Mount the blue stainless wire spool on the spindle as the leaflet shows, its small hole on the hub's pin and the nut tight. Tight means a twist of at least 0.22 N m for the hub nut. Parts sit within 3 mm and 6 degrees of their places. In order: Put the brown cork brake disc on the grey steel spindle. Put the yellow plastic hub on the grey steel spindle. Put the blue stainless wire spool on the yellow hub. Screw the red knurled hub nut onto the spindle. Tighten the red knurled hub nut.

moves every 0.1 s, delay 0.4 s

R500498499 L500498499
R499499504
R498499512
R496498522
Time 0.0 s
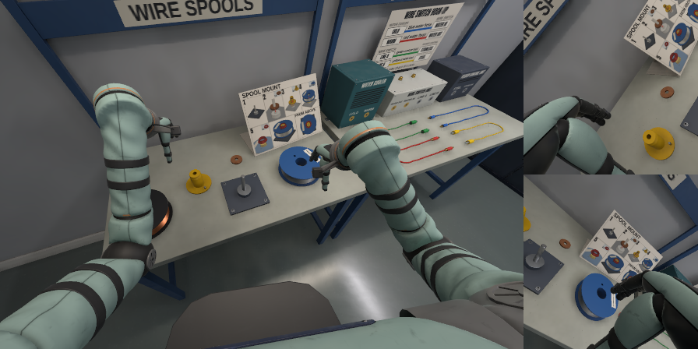C551 R536605341500600500486500599081t513490603i518589604m503590605e587611290 L436599357500600500514500401081t513510603i518411604m503410605e432608285

R495498532 L499499499
R495498532
R496498525
R498498514
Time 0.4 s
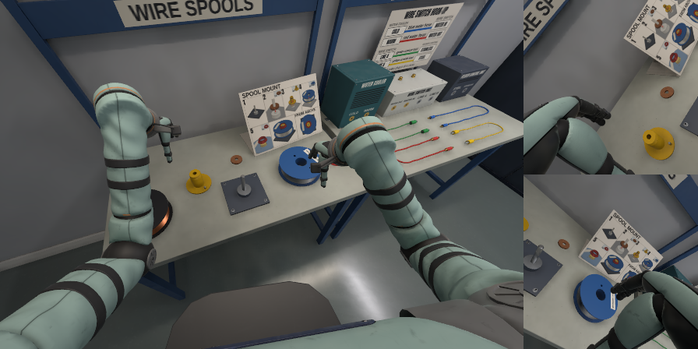C551 R536605345500600499486501599081t513490603i518589604m503590605e586610291 L436598357500600500514500401081t513510603i518411604m503410605e432608286

R499498504
hold
hold
hold
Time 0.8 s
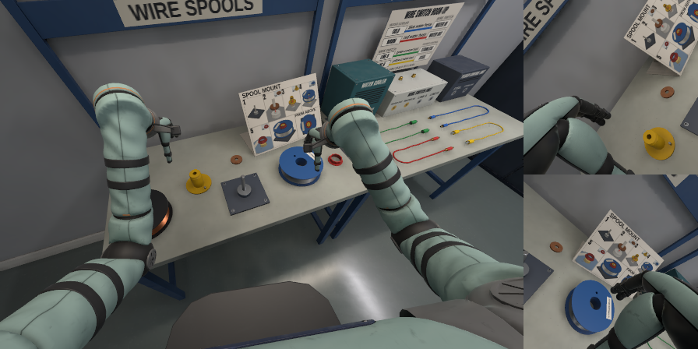C551 R534605357500600499486501599081t513490603i518589604m503590605e582607297 L436599357500600500514500401081t513510603i518411604m503410605e432608285

hold
R499498499
R499497498
hold
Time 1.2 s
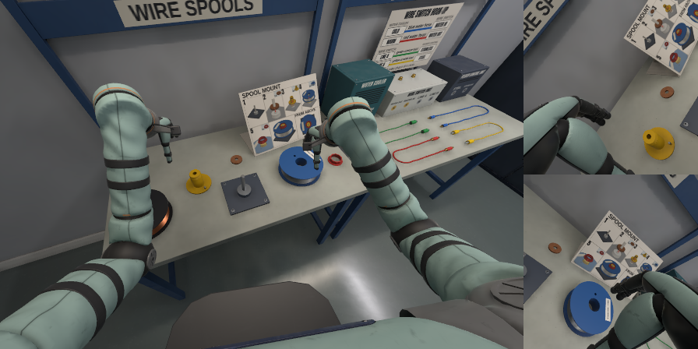C551 R534605358500600500486500599081t513490603i518589604m503590605e582607298 L436598357500600500514500401081t513510603i518411604m503410605e432608285

hold
hold
B501497502
B505489506
B510478511
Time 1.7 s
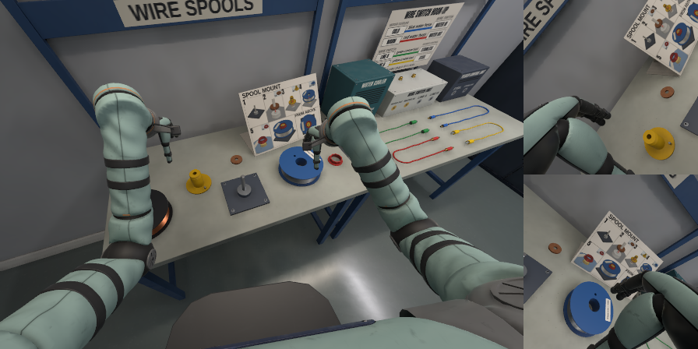C551 R534605358500600500486500599081t513490603i518589604m503590605e581607298 L436599357500600500514500401081t513510603i518411604m503410605e432608285

B514467517
B518458522
B521451525
B524445528
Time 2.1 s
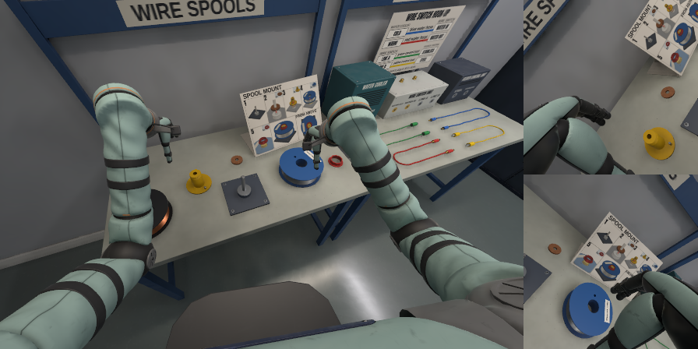C551 R534604358500600500486500599081t513490603i518589604m503590605e583607298 L437599358501600500514500401081t513510603i518411604m503410605e433608286

B526442530
B526442531
B525443530
B524447528
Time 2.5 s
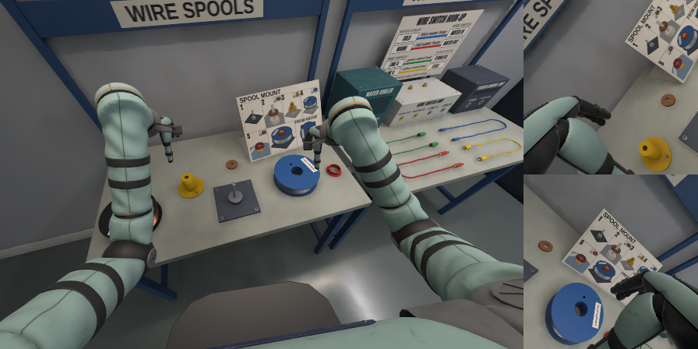C551 R534605358500600500486500599081t513490603i518589604m503590605e580607296 L437598358500600500514500401081t513510603i518411604m503410605e430608285

B521452525
B517460521
B513468516
B509479510
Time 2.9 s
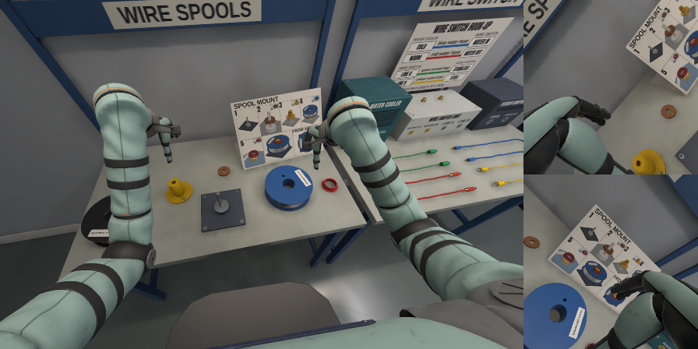C551 R533605358500600500486500599081t513490603i518589604m503590605e579607295 L436599357500600500514500401081t513510603i518411604m503410605e429608284

B504491505
hold
hold
hold
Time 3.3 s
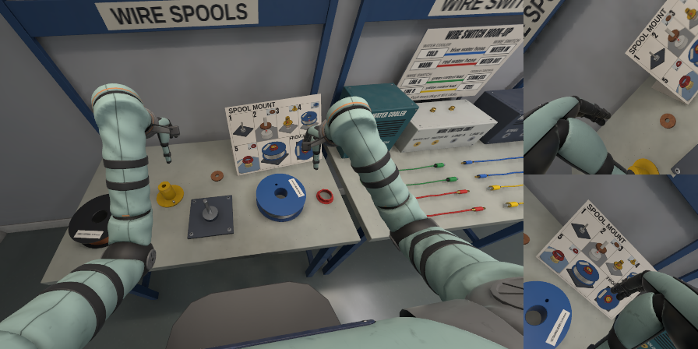C551 R533605357500600500486500599081t513490603i518589604m503590605e579607296 L435599357500600500514500401081t513510603i518411604m503410605e429608284

hold
hold
hold
hold
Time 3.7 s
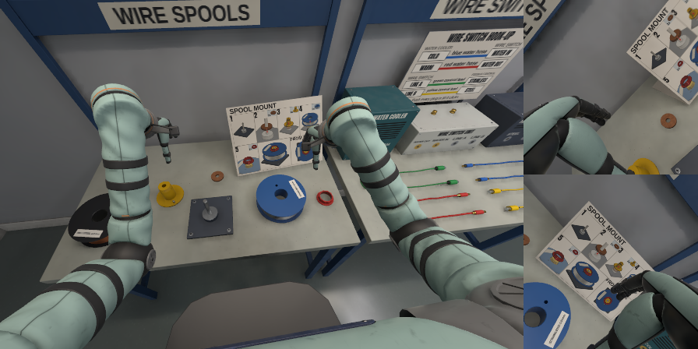C551 R533605358500600500486500599081t513490603i518589604m503590605e582607298 L436599357500600500514500401081t513510603i518411604m503410605e432608285

hold
hold
R499501498e505500502 L499502498e490502501
R500509499e512501504 L500509499e479507501
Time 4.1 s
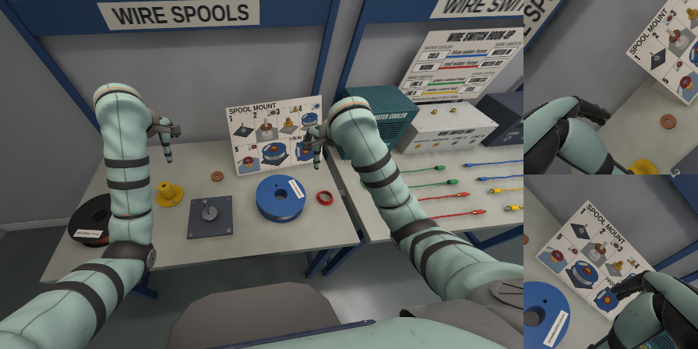C551 R533605358500600500486500599081t513490603i518589604m503590605e581607297 L436599357500600500514500401081t513510603i518411604m503410605e431608285

R501517500e516506506 L500516500e473513502
R500522500e517509507 L500522500e475517502
R500526500e517510506 L499527500e485522500
R500522500e514510506 L499523499e495523501
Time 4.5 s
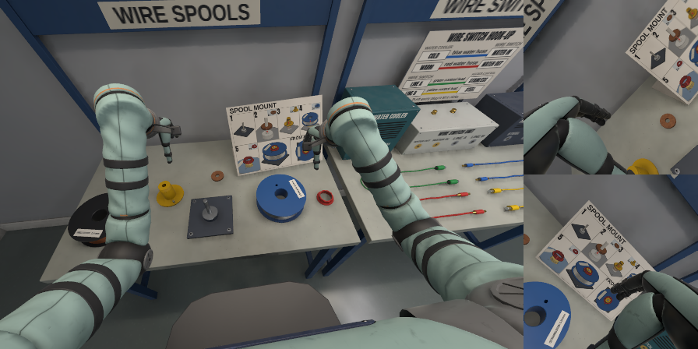C551 R534605358500600500486500599081t513490603i518589604m503590605e583606298 L436599357500600500514500401081t513510603i518411604m503410605e430608285

R500519499e512509507 L500519498e500522503
R500517498e511508508 L500517498e502522504
R500517498e511508508 L500517499e502522505
R500519499e512506508 L500518499e502522505
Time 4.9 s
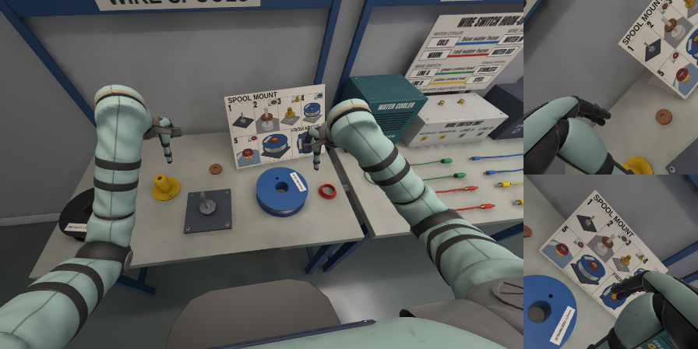C552 R534607355500600500486500599081t513490603i518589604m503590605e590600297 L437601355500600500514500401081t513510603i518411604m503410605e421606282

R500518499e513503509 L499519499e502523505
R500514499e514499511 L499515499e502522506
R500509498e513494512 L500509498e495516509
Re510488508 Le490505506
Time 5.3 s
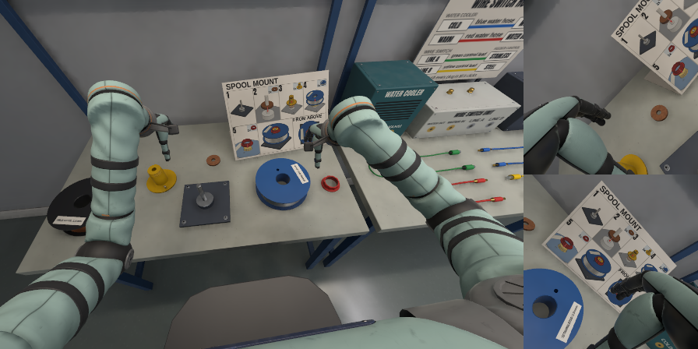C554 R534606352500600500486500599081t513490603i518589604m503590605e596594297 L437600352500600500514500401081t513510603i518411604m503410605e422606280

hold
R499497498
L500499497
hold
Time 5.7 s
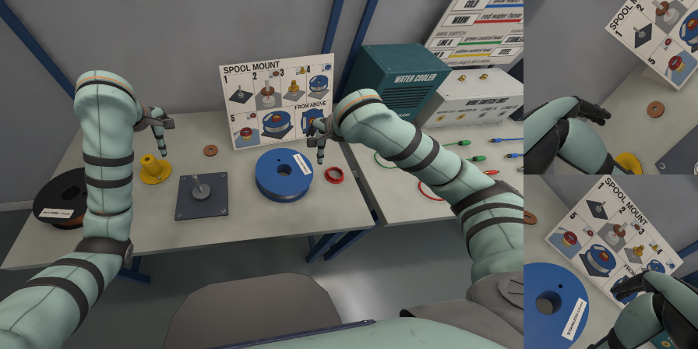C556 R535603348500600500486500599081t513490603i518589604m503590605e603585297 L438597348500600500514500401081t513510603i518411604m503410605e422606279

hold
Li499500500m500506500
Li498500500m500528495
Li496500500m501547477
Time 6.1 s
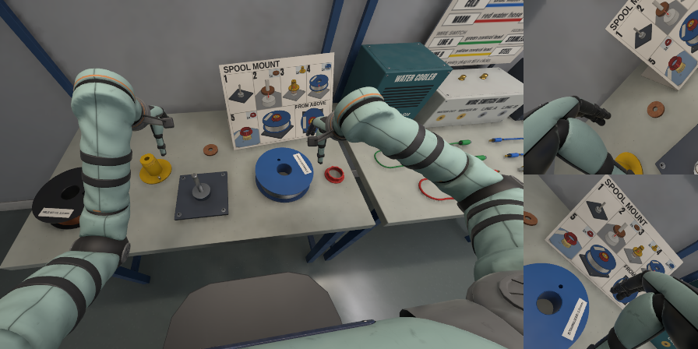C555 R535603348500600500486500599081t513490603i518589604m503590605e604583299 L438596348500600500514500401081t513510603i518411604m503410605e421607280

Li496500500m501545463
Lm502526465
Lm502509479
hold
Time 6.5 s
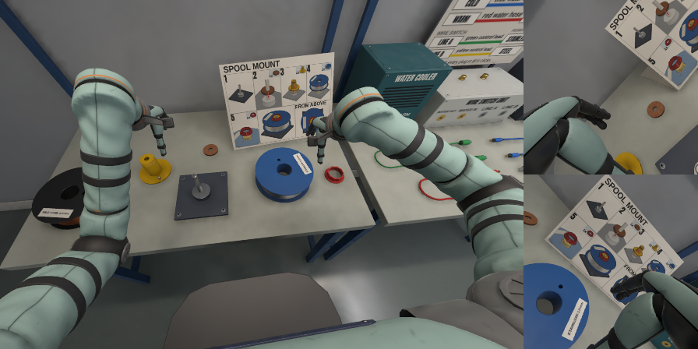C555 R535603348500600500486500599081t513490603i518589604m503590605e604583298 L438596348500600500514500401079t513510603i517411604m503427604e421607279

Lm500501495
hold
L500498500500501501500
L500498503501502503500m500500499
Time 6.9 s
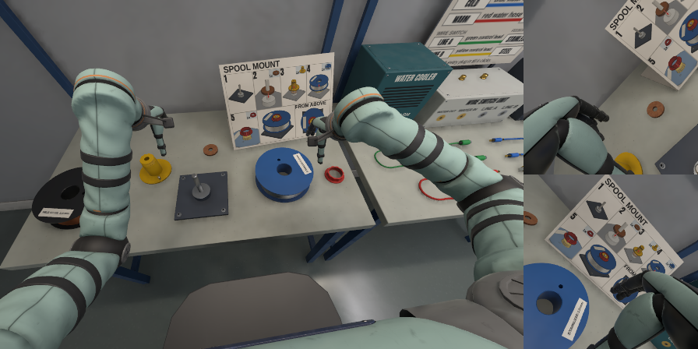C555 R535603348500600500486500599081t513490603i518589604m503590605e604583298 L438596348500600500514500401061t513511603i513412604m505463566e421607279

L501497507503504506500
L502495512505507509500
L502494516506510513500e489490506
L500493521508512518500e489488507
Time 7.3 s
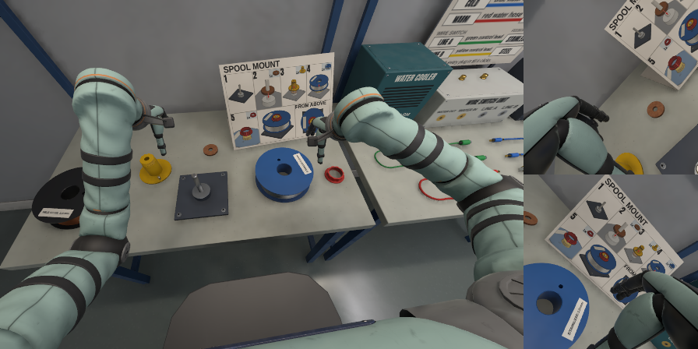C555 R535603348500600500486500599081t513490603i518589604m503590605e604583298 L438596348499600500514500401060t513511603i513412604m505464563e421606280

L499490527510514523500e486485508
L497487531512517528500e482481509
L493483536515520535500e480479508
L490478539516522542500e479477507
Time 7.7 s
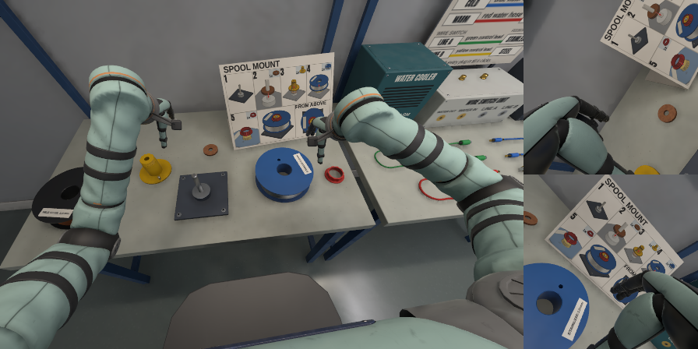C555 R535603348500600500486500599081t513490603i518589604m503590605e604583298 L438595355482598508500508400060t513511603i513412604m505463562e417603282

L489473540517523550500e477473507
L489468539518524558500e476471505
L491465536517525565500e476470503
L495465532516525573500e476468501
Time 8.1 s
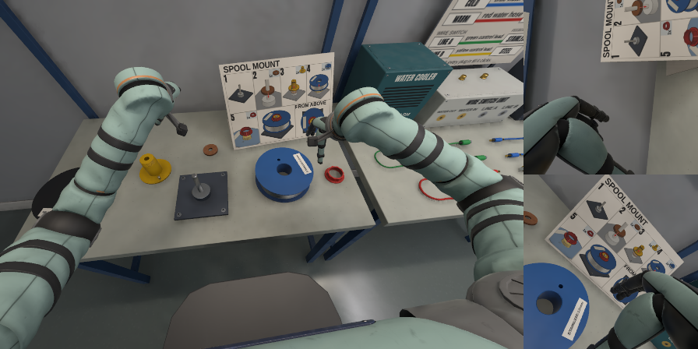C555 R535603348500600500486500599081t513490603i518589604m503590605e604583298 L435588371445576534467518407060t513511603i513412604m505463562e410595286

L500470526514525579500e476466499
L502481518512524583500e476465497
L502498511510523587500e477466494
L499515504508523588500e480466493
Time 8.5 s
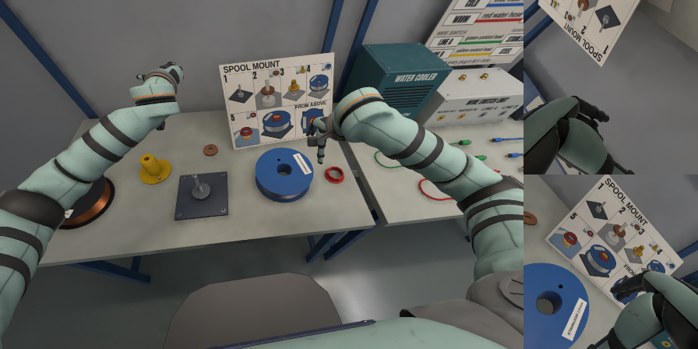C555 R535603348500600500486500599081t513490603i518589604m503590605e604583298 L430572389428499569432488428060t513511603i513412604m505463562e401583288

R500498499 L494523497506523587500e483465493
L489523492507522585500
L483521489508521580500
L472521488506520574500
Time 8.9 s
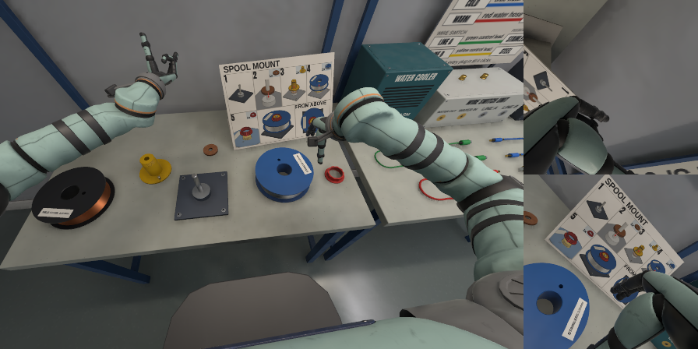C555 R535603348500600500486500599081t513490603i518589604m503590605e604583298 L434566397506437577469425441060t513511603i513412604m505463562e391568287

L461521486503519567500e495473495
L452520484500518561500e496474494
L447516482497516554500
L447511481495514545500
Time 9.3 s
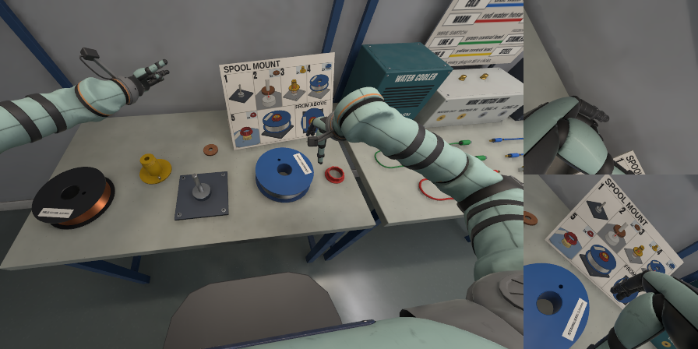C555 R535603348500600500486500599081t513490603i518589604m503590605e604583298 L430578394582492557542442431060t513511603i513412604m505463562e385552284

L451507482494511538500
L458504484494509530500
L468500487494506522500
L478499491496504515500
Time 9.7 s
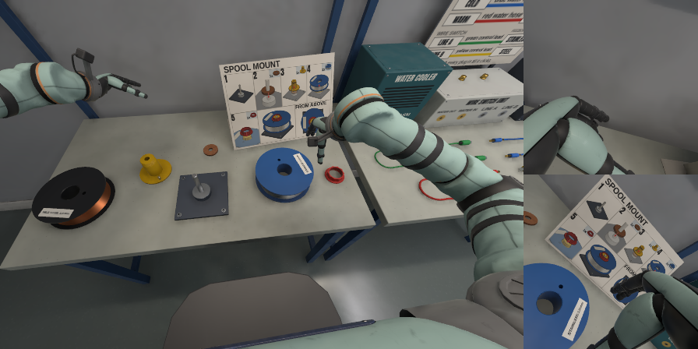C555 R535603348500600500486500599081t513490603i518589604m503590605e604583298 L408590386569563535555486417060t513511603i513412604m505463562e382541280

L490499495498502508500
L498498498
hold
hold
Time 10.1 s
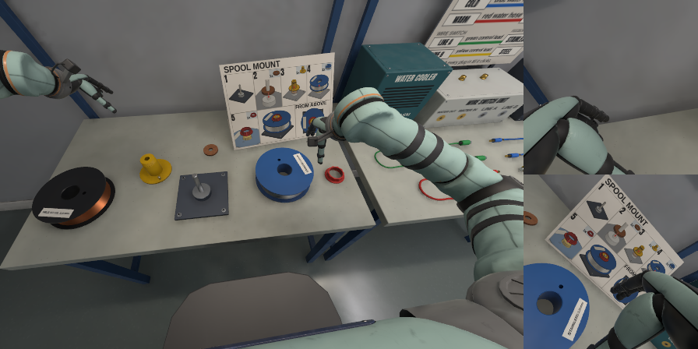C555 R535603348500600500486500599081t513490603i518589604m503590605e604583298 L390592379541589522547500412060t513511603i513412604m505463562e380536277

hold
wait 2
L502497498
L502497497
hold
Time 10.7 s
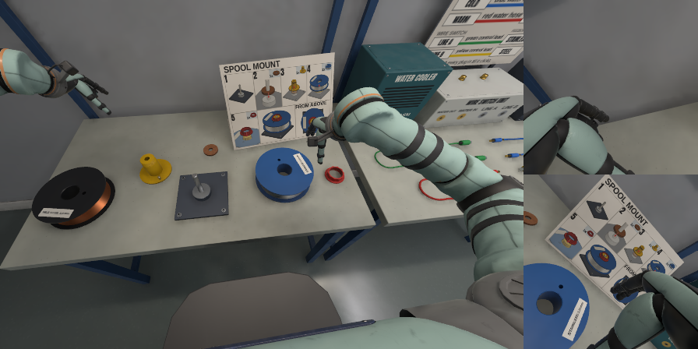C555 R535603348500600500486500599081t513490603i518589604m503590605e604583298 L388592379537591520546501411060t513511603i513412604m505463562e380535277

hold
L502499499i500501500
L507503500t500495501i500505501
L515508500i500505501
L524515501t500495501i500504500
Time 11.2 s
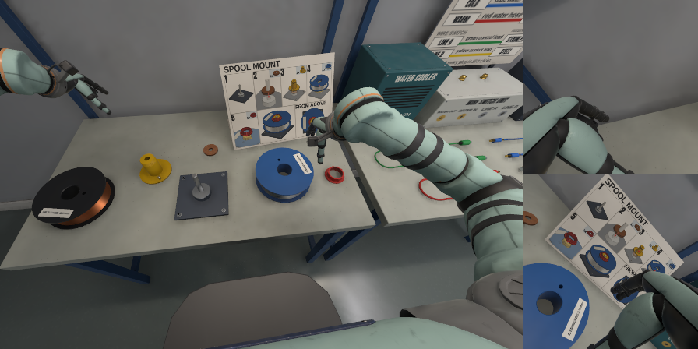C555 R535603348500600500486500599081t513490603i518589604m503590605e604583298 L389592378537591520546501411060t513511603i513412604m505463562e380534277

L533521503t500494500i500500499
L539527504t500496500
L541530504i500497498
L541531504i500497498
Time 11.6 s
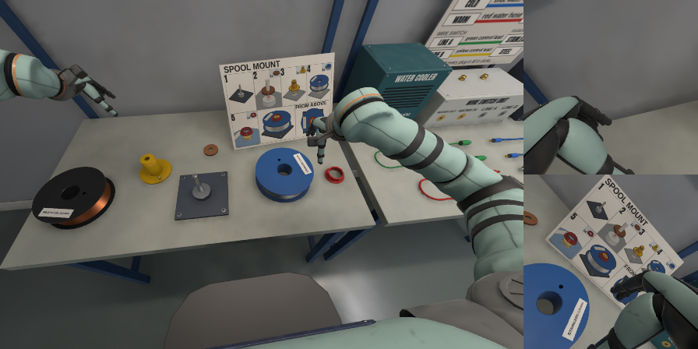C555 R535603348500600500486500599081t513490603i518589604m503590605e604583298 L393595379537590520546501411052t513506604i513420607m505463562e381534278

L541532504500500500500i500497498
L539535503t500493501i500498500
L538535503t500499500i500494498
L537536503i500497498
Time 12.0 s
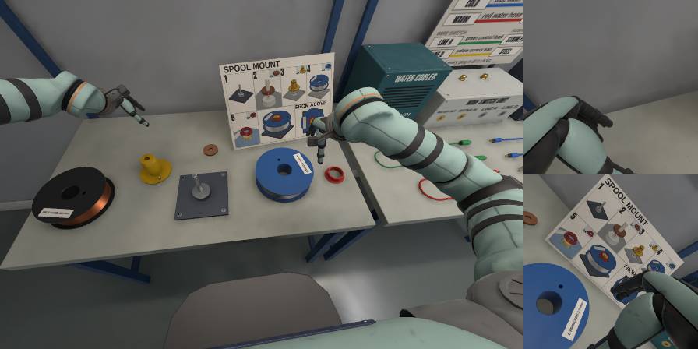C555 R535603348500600500486500599081t513490603i518589604m503590605e604583298 L410608381537591520546501411046t513502604i513423607m505463562e387537285

L536536504t500503500
L533534503t500493501i500505501m500500499
L529531502t500501500i499500500m501500500
L521524501m500500501
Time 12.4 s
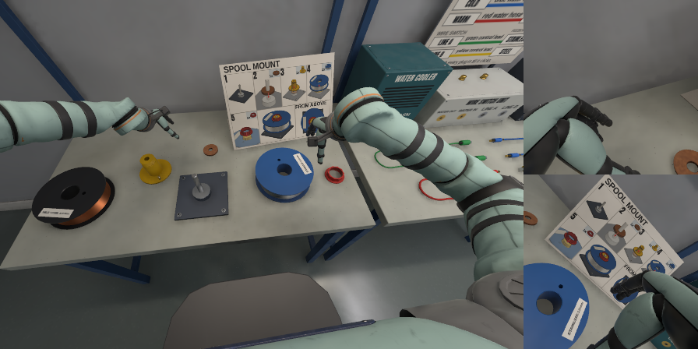C555 R535603348500600500486500599081t513490603i518589604m503590605e604583298 L427624384537591520546500411045t513499605i513420606m505463562e395547293

L514515501m500500501
L506506500
L501500499
hold
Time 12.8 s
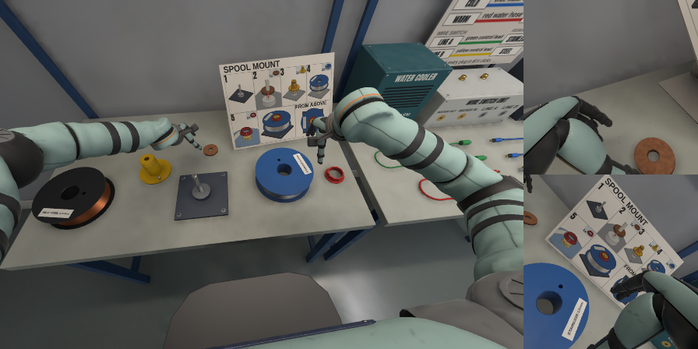C555 R535603348500600500486500599081t513490603i518589604m503590605e604583298 L440639385537591520546500411043t513498605i513422606m505463562e405560298

hold
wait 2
L498498498
hold
hold
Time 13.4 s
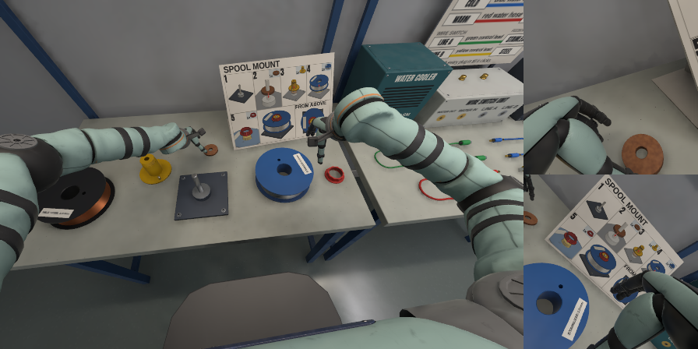C555 R535603348500600500486500599081t513490603i518589604m503590605e604583298 L443642386537591520546501411047t513501605i512420606m505464563e408564300

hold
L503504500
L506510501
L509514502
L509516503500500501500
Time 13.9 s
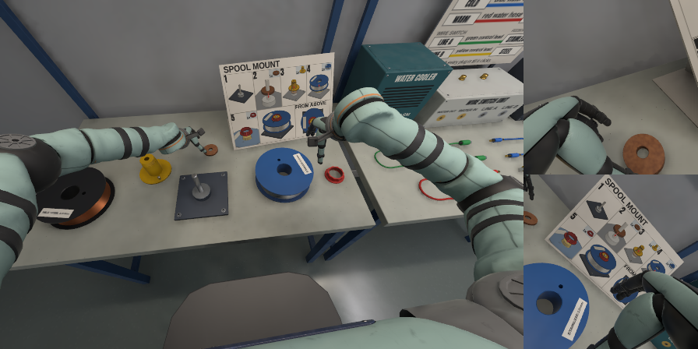C555 R535603348500600500486500599081t513490603i518589604m503590605e604583298 L443642386537591520546501411047t513501605i512420606m505464563e408564299

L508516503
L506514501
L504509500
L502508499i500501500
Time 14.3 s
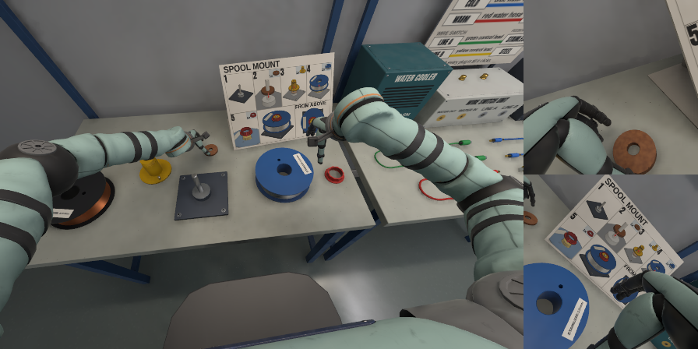C555 R535603348500600500486500599081t513490603i518589604m503590605e604583298 L445647387537591520546500411047t513501605i512420606m505464563e412568300

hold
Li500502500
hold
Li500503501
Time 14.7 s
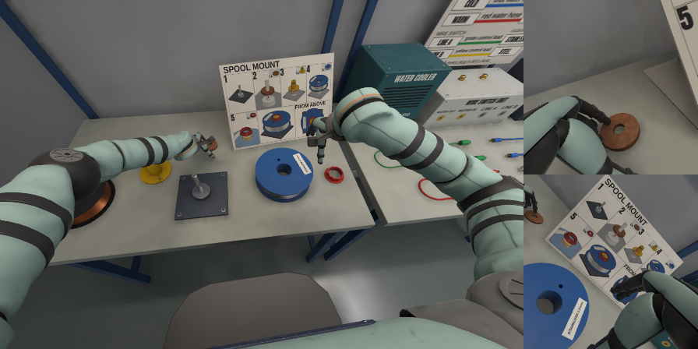C555 R535603348500600500486500599081t513490603i518589604m503590605e604583299 L447652389536591521546502411048t513501605i513418605m505464563e417573302

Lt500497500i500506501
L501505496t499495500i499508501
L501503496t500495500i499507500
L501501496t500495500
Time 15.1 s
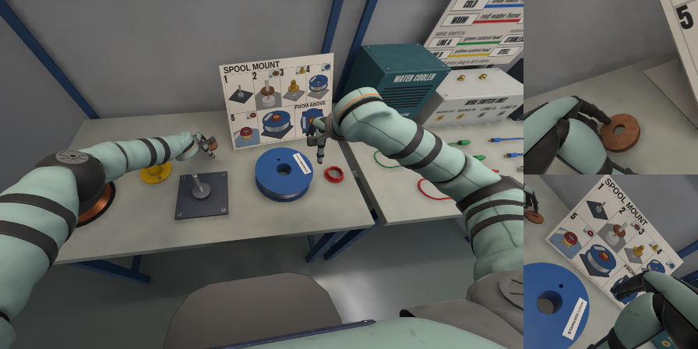C555 R535603349500600500486500599081t513490603i518589604m503590605e604583299 L447652390535591522546504411048t513501604i513418605m505464563e419574302

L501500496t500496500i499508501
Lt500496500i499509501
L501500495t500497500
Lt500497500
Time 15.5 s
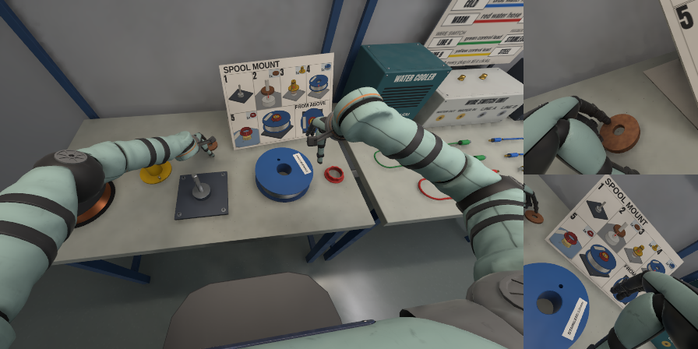C555 R535603349500600500486500599081t513490603i518589604m503590605e604583299 L447652390535591522546503411044t513497604i513418605m505464563e419574301

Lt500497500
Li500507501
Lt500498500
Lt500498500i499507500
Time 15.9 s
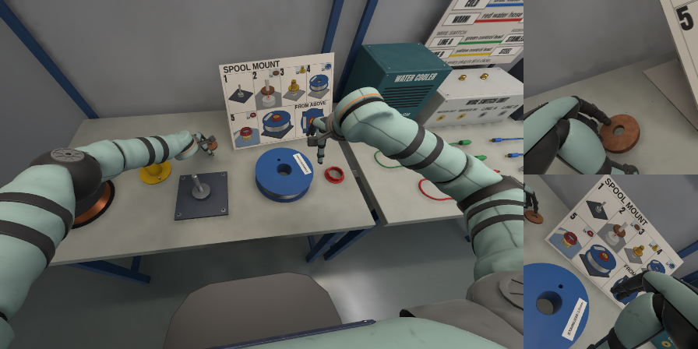C555 R535603348500600500486500599081t513490603i518589604m503590605e604583298 L448652389536591521546502411038t513493604i513421605m505464563e418573301

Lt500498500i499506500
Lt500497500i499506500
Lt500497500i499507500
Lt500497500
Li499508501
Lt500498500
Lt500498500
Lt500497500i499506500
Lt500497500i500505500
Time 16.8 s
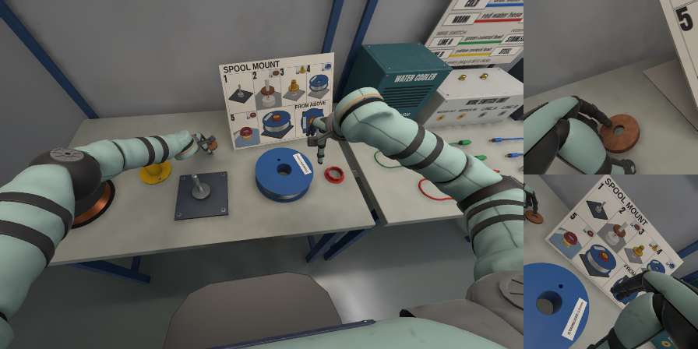C555 R535603348500600500486500599081t513490603i518589604m503590605e604583298 L448652389536591521546502411030t512487604i513424605m505464563e418573301

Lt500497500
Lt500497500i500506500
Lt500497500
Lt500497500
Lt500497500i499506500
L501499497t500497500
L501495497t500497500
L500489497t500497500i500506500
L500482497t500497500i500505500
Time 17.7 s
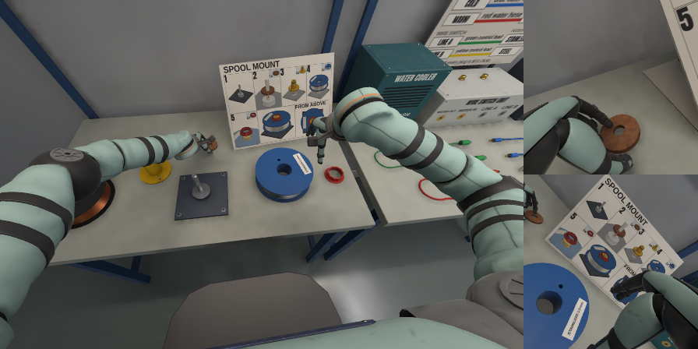C555 R535603348500600500486500599081t513490603i518589604m503590605e604583298 L448652389536591521546502411024t513481605i513426605m505464563e418573301

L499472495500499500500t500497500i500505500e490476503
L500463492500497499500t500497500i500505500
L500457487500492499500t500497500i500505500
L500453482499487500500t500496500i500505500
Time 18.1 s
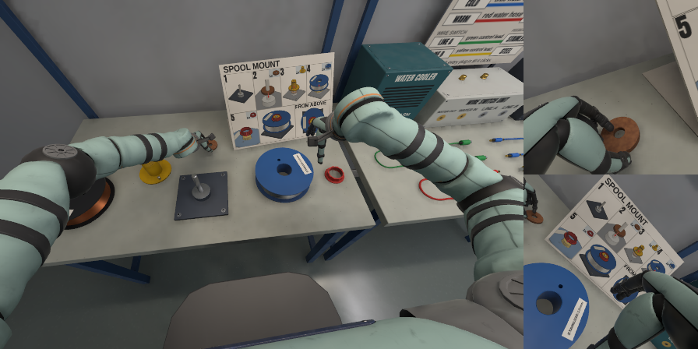C556 R535603348500600500486500599081t513490603i518589604m503590605e604583298 L448649388536591520546501411017t513477605i513432605m505464563e417571301

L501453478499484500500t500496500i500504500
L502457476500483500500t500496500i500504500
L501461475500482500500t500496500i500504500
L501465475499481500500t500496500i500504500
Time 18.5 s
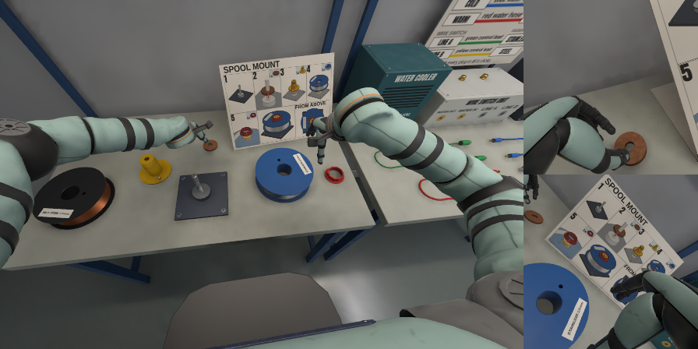C555 R535603348500600500486500599081t513490603i518589604m503590605e604583298 L448633385535591524554501416011t513474605i513438605m505464563e410558301

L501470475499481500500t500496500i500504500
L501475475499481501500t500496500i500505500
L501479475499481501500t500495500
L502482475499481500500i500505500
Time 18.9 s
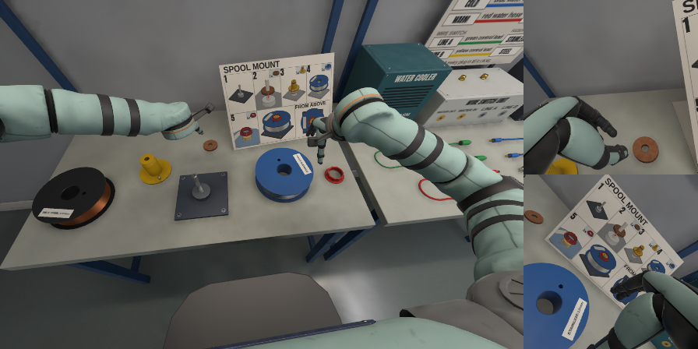C555 R535603348500600500486500599081t513490603i518589604m503590605e604583298 L448615375528590532574501433004t513470605i513442605m505464563e406542300

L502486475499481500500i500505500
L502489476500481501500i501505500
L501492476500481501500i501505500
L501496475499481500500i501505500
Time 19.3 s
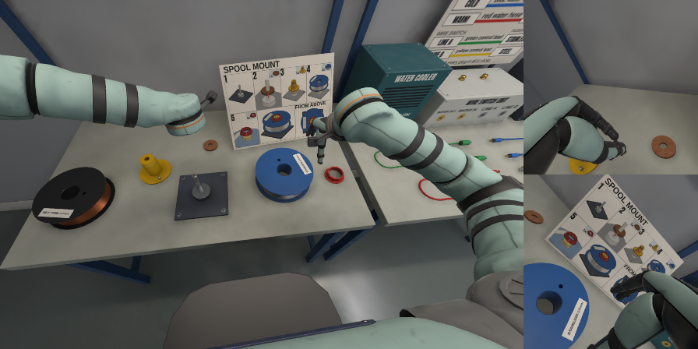C555 R535603348500600500486500599081t513490603i518589604m503590605e604583298 L448605365518591538590501456000t513465605i513447605m505464563e408532300

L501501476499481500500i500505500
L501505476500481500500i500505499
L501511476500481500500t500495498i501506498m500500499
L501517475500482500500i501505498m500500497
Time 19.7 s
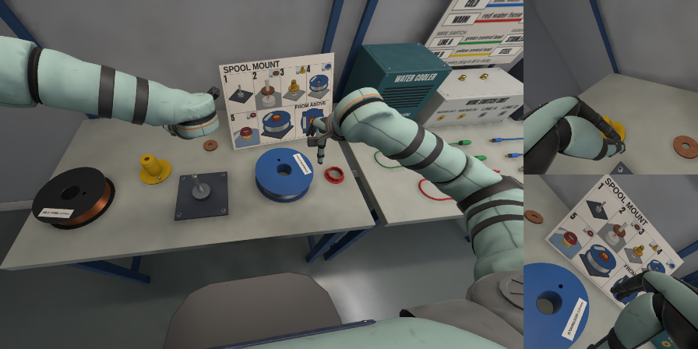C555 R535603348500600500486500599081t513490603i518589604m503590605e604583298 L449601355506591542598501483000t513463605i514452606m505464563e414526300

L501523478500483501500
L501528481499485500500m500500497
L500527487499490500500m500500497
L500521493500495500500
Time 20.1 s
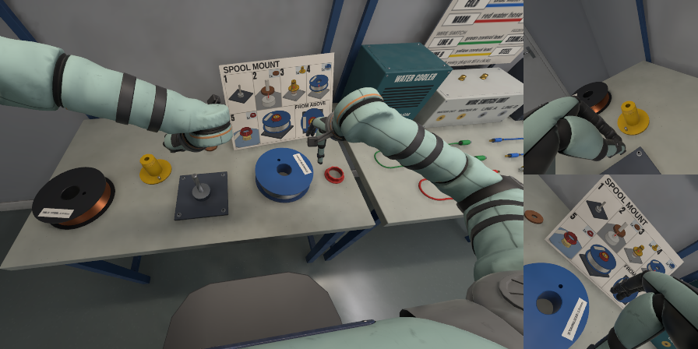C555 R535603348500600500486500599081t513490603i518589604m503590605e604583298 L449605345495590542599501511000t513464605i514455606m505463562e419527302

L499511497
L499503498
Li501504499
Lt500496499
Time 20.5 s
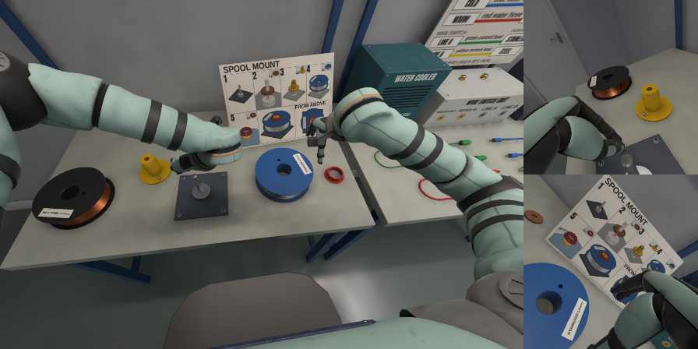C555 R535603348500600500486500599081t513490603i518589604m503590605e604583298 L449616338487591540596502528000t513464605i514455606m505463559e423537305

hold
L499497503500503500500t500502500i500498500
L498495508500507500500t499520502i498482502m500500502
L497493514500512500500t500532501i498468501m500500504
L496491519500516500500t500536499i499468499m500500505
